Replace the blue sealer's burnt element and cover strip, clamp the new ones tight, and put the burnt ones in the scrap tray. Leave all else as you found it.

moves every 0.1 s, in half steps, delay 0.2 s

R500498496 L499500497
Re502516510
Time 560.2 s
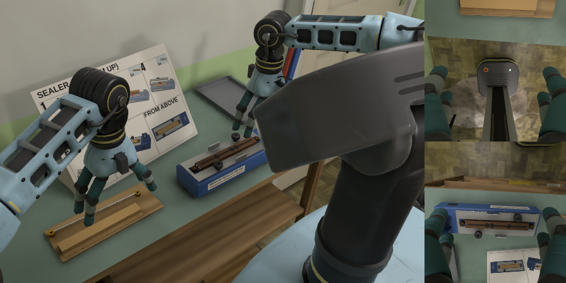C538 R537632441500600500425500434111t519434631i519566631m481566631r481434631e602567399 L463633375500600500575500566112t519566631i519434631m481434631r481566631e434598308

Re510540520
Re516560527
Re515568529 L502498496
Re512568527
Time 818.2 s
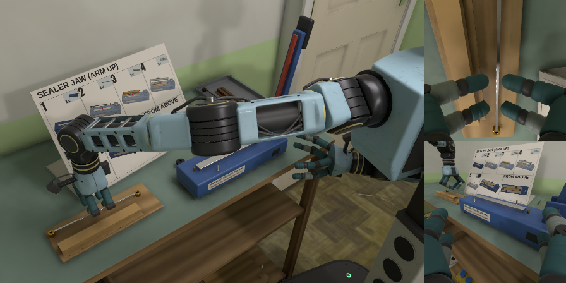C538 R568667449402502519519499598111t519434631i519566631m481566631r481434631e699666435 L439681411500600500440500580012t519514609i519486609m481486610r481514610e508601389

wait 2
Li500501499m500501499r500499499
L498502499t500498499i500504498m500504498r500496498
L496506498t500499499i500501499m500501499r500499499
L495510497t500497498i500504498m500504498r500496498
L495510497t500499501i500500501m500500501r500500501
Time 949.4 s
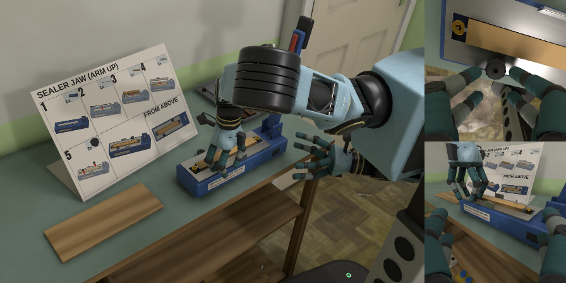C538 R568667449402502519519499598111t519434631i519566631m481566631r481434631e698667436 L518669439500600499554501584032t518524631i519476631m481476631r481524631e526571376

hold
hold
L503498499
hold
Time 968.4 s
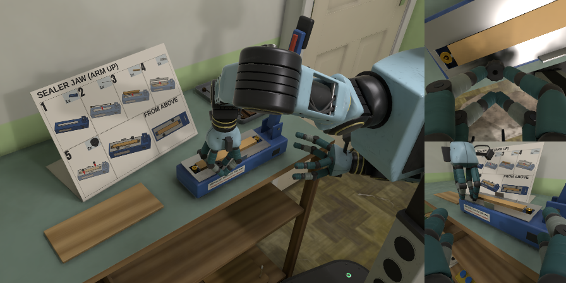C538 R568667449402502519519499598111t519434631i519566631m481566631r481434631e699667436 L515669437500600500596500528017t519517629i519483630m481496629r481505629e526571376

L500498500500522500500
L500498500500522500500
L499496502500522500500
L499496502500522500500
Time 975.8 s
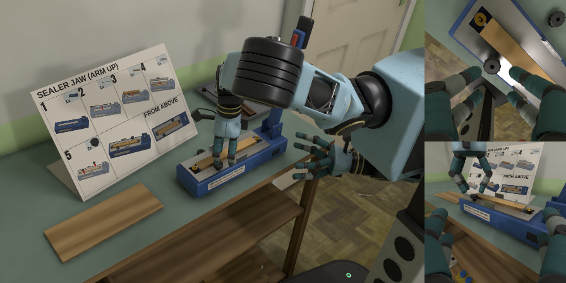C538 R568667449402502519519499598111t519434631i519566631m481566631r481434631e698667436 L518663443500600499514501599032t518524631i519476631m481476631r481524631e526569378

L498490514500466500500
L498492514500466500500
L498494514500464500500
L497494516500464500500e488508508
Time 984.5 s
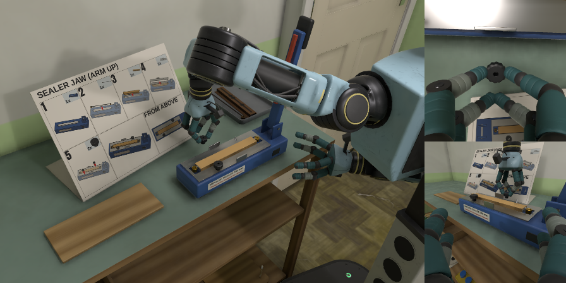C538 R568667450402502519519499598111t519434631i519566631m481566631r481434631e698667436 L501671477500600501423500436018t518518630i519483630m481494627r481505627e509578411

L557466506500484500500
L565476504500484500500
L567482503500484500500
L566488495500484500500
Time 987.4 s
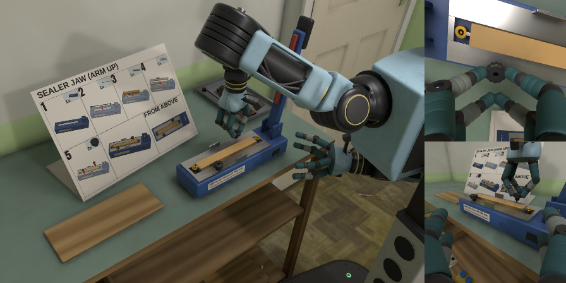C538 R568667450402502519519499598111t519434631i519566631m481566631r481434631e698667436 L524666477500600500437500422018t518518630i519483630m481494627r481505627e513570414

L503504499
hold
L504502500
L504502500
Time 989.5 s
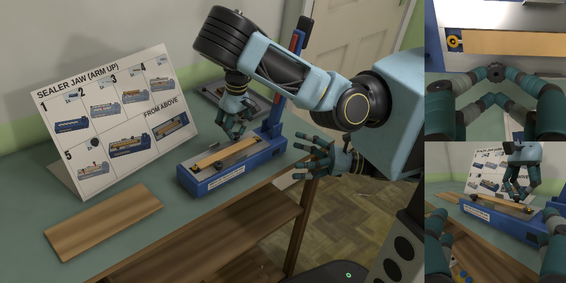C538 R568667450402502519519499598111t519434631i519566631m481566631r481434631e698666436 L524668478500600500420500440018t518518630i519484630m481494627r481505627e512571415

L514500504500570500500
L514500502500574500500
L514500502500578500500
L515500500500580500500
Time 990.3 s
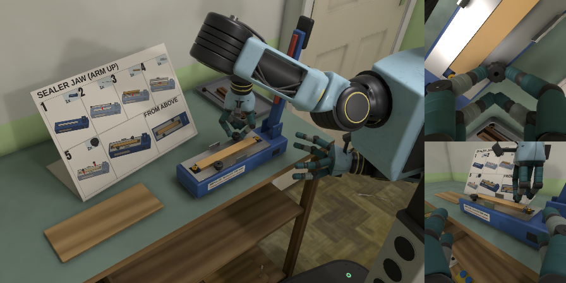C538 R568667449402502519519499598111t519434631i519566631m481566631r481434631e698666436 L528668478500600500403500522018t519518631i519484630m481494627r481505627e510574415

L514500493500582500500
L512500492500582500500
L511498490500582500500
L511498490500582500500
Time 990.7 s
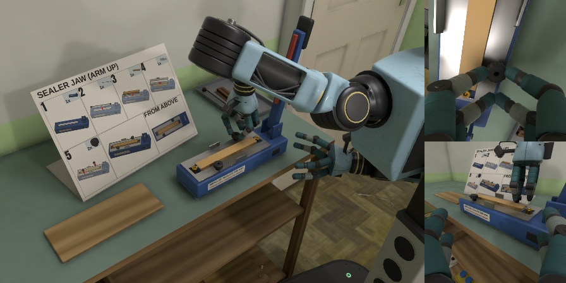C538 R568667449402502519519499598111t519434631i519566631m481566631r481434631e698666436 L530668477500600500424500565018t519518631i519484630m481494627r481505627e510576414

L509498491501582498500
L510500489500582500500
L508500488500582500500
L506500487500582500500e494520480
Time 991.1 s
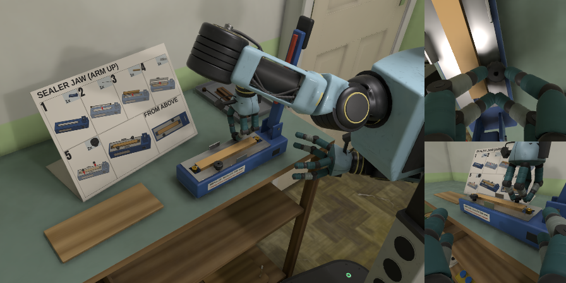C538 R568667449402502519519499598111t519434631i519566631m481566631r481434631e698667436 L531668475500600500463500593018t519518631i519484630m481494627r481505627e509577412

L504500486500582500500
L503500488500582500500
L501500487500582500500
L501500489500582500500
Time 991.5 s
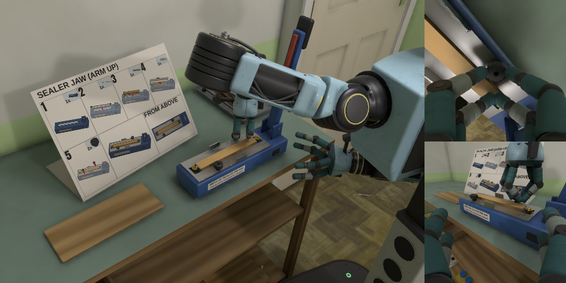C538 R568667449402502519519499598111t519434631i519566631m481566631r481434631e698667436 L531668473500600500511500599018t519518631i519484630m481494627r481505627e508580409

L499500488500582500500
L498498490500582500500
L495498491500582500500
L495498491500584500500
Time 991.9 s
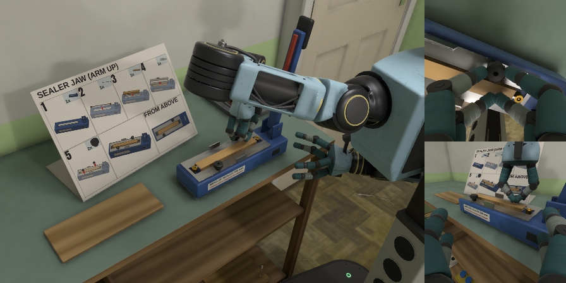C538 R568667449402502519519499598111t519434631i519566631m481566631r481434631e699667436 L531668471500600500556500583018t519518630i519483631m481494627r481505627e507583406

L494498493500584500500
L494498493500584500500
L494498495500582500500
L493500497500582500500
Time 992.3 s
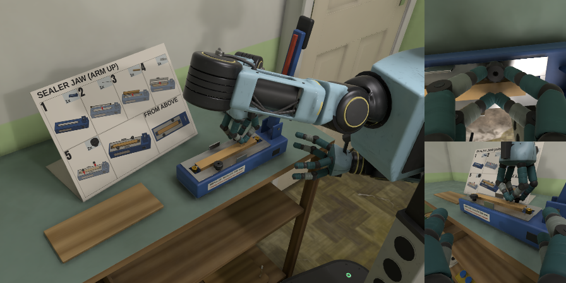C538 R568667449402502519519499598111t519434631i519566631m481566631r481434631e699667436 L529668470500600500588500547018t519517630i519483631m481494627r481505627e507586403

L492500498499582502500
L492498498499582502500t500487495i500524489
L491498500500582500500
L492498503500582500500
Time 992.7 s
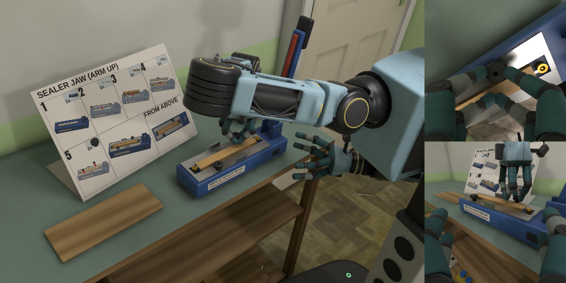C538 R568667449402502519519499598111t519434631i519566631m481566631r481434631e699667436 L527668470500600500600500501018t519517630i519483631m481494627r481506627e507588401

L494500504500582500500
L493500506500584500500
L493500506500584500500
L495500506500582500500
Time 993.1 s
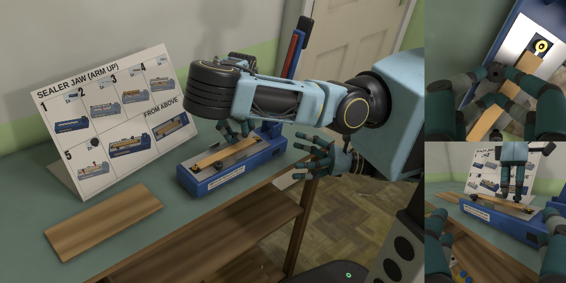C538 R568667449402502519519499598111t519434631i519566631m481566631r481434631e698667436 L525668470500600500589500455018t519517630i519483631m481494627r481505627e506589400

L497500507500578500500
L499498506499556502500
L501498503
hold
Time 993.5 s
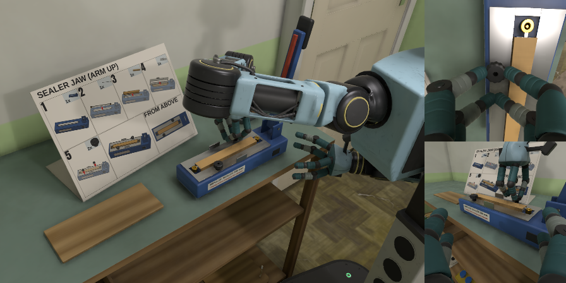C538 R568667450402502519519499598111t519434631i519566631m481566631r481434631e698667436 L523668472500600500559500419018t519517630i519483631m481494627r481505627e506589401

L503500499500502500500
hold
hold
hold
Lt500494498i500513495m500506497r500494497
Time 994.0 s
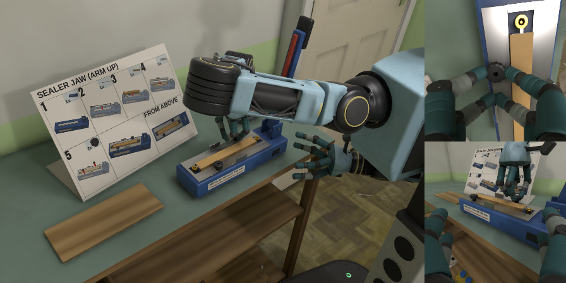C538 R568667449402502519519499598111t519434631i519566631m481566631r481434631e698667436 L523668472500600500552500415018t519517630i519483631m481494627r481505627e506588402

Lt500499500i500499500m500501500r500501500
Lt500502500i500498500m500498500r500502500
Lt500504500i500496500m500496500r500504500
Lt500507500i500494500m500489501r500511501
Li500494500m500487502r500513502
L503498499t500502500i500497500m500488503r500512503
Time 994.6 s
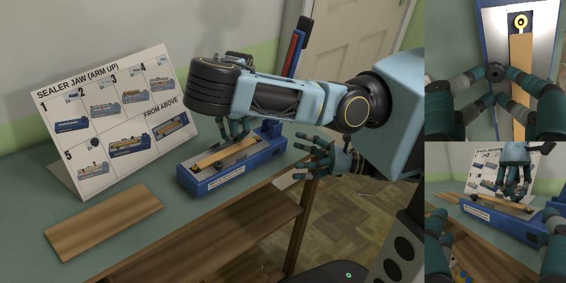C538 R568667449402502519519499598111t519434631i519566631m481566631r481434631e698667436 L523668472500600500552500415023t519520631i519480631m481492628r481508628e506588402

Lm500491502r500508502
L504498495500482500500
L506498492500448500500m500497501r500503501
L510498487500416500500e500514487
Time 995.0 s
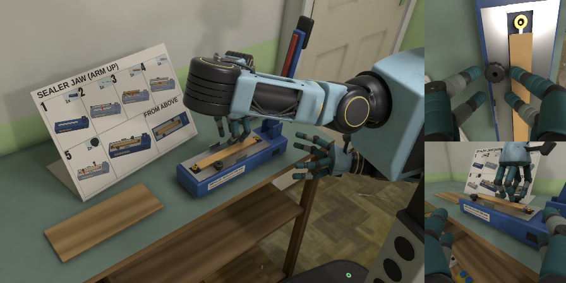C538 R568667449402502519519499598111t519434631i519566631m481566631r481434631e698667436 L523668472500600500552500415033t519524631i519475631m481479630r481521630e506588402

L515498487500400500500
L517498488500394500500
L517500492500394500500
L520500496500392500500
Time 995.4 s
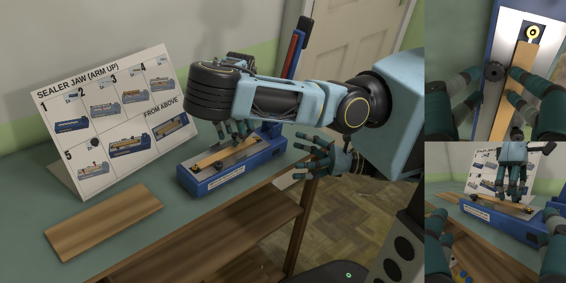C538 R568667449402502519519499598111t519434631i519566631m481566631r481434631e698667436 L524668470500600500581500441032t519524631i519475631m481476631r481523631e506590400

L521500499500392500500
L522498501500392500500
L520498505500394500500
L519498507500394500500
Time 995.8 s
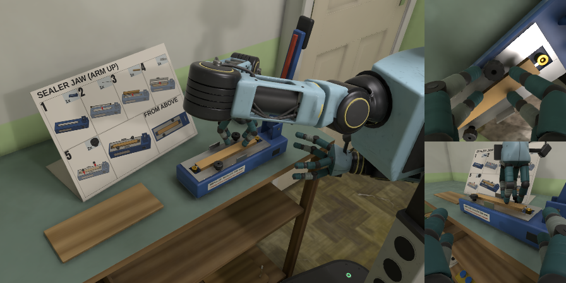C538 R568667449402502519519499598111t519434631i519566631m481566631r481434631e698667436 L527668469500600500600500500032t519524631i519475631m481476631r481524631e506589400

L517500510500394500500
L516500512500392500500
L514498513500392500500
L511498514502392501500
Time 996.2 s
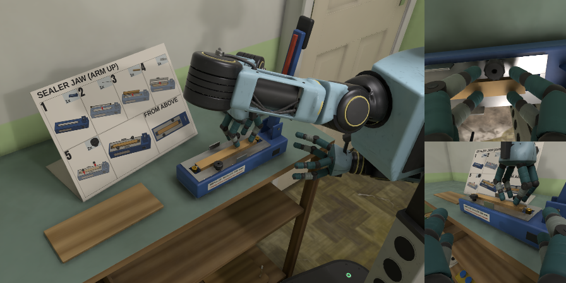C538 R568667449402502519519499598111t519434631i519566631m481566631r481434631e698667436 L530668470500600500581500559032t519524631i519475631m481476631r481524631e507586403

L508496515502394501500
L506498516500394500500
L502498519501394498500
L500498520501392498500e501490521
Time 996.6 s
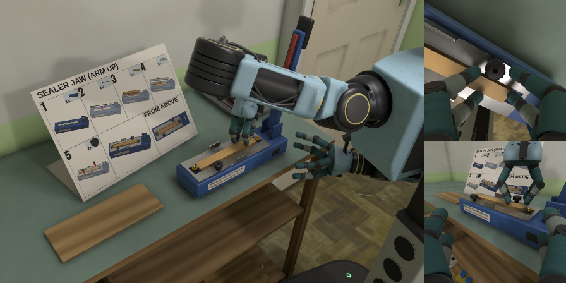C538 R568667449402502519519499598111t519434631i519566631m481566631r481434631e698667436 L532668472500600500530500595032t519524631i519475631m481476631r481524631e507581408

L496498518502392501500
L495498515500392500500
L494500513500394500500
L492500512500394500500
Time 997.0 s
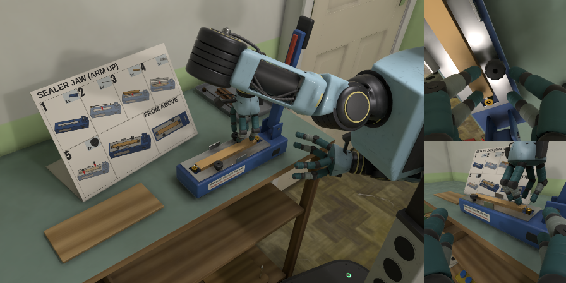C538 R568667450402502519519499598111t519434631i519566631m481566631r481434631e698666435 L532668476500600500468500595032t519524631i519475631m481476631r481524631e508579412

L489498510500394500500
L487498509500392500500
L486498507502392501500
L485498504499394502500
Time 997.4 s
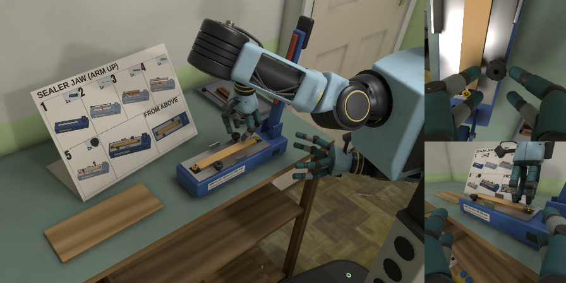C538 R568667450402502519519499598111t519434631i519566631m481566631r481434631e698666435 L530668478500600500418500557032t519524631i519475631m481476631r481524631e509576414

L485498500500394500500
L485498495500394500500e504494495
L484498492500392500500
L485500489500392500500
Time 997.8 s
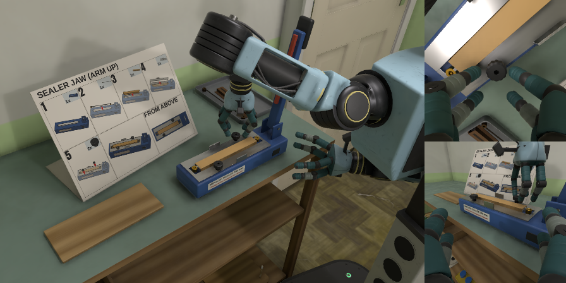C538 R568667450402502519519499598111t519434631i519566631m481566631r481434631e698666435 L527668479500600500400500498032t519524631i519475631m481476631r481524631e510574416

L487498490500394500500
L492498490499412502500
L496498494499446502500
L500498496
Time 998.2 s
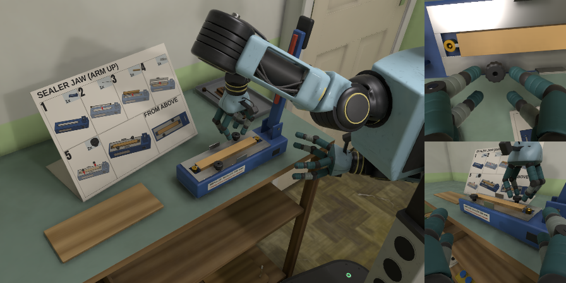C538 R568667449402502519519499598111t519434631i519566631m481566631r481434631e698666435 L524668477500600500425500433032t519524631i519475631m481476631r481524631e511572414

hold
hold
hold
L502500501
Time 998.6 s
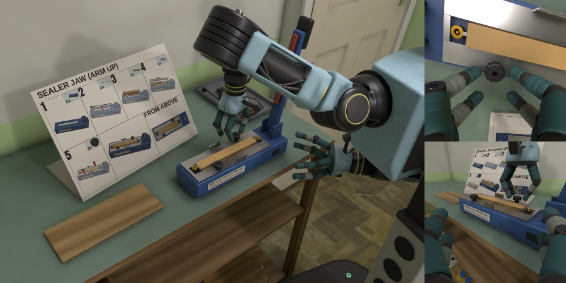C538 R568667449402502519519499598111t519434631i519566631m481566631r481434631e698666435 L523668477500600500437500422032t519524631i519475631m481476631r481524631e512571414

L503500503
hold
hold
L502500501
hold
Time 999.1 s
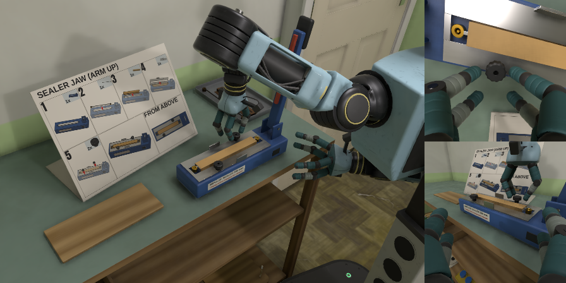C538 R568667450402502519519499598111t519434631i519566631m481566631r481434631e698666435 L523668477500600500437500422032t519524631i519475631m481476631r481524631e512571415

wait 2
Lt500490500i500511500m500505500r500495500
hold
Lt500496500i500505500m500505500r500495500
Lt500502500m500505500r500495500
L504500502500514500500i500500499m500505500r500495500
